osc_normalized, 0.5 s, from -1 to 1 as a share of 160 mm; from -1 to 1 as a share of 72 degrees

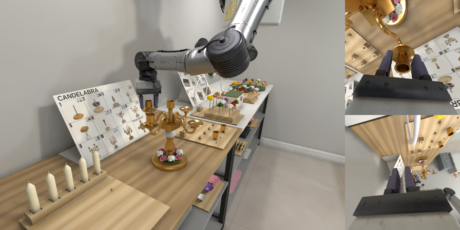R 222 -255 300, 28 49 -82, -86 50 0, 15. L 440 271 221, -2 2 -100, 96 27 -1, 46. Base. Camera 333 1071 473, 1 -94 -34, -100 -2 2

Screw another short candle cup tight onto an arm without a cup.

[0.000, 0.000, 0.000, 0.000, 0.000, 0.000, 0.69, -0.002, 0.001, -0.001, 0.007, -0.003, 0.463, 0.03, 0.000, 0.000, 0.000]
